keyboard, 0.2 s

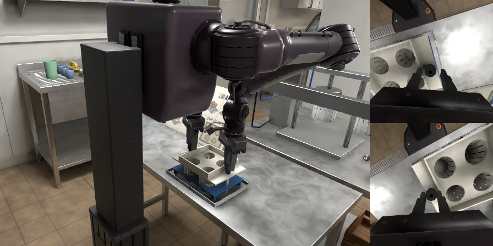R 178 522 870, -1 100 0, -35 0 94, 26. L 48 522 1024, 0 100 0, -35 0 94, 45. Base. Camera 1501, 2 39 92, 100 -4 0

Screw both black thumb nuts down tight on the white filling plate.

R> x26 L> a1 r1 s2
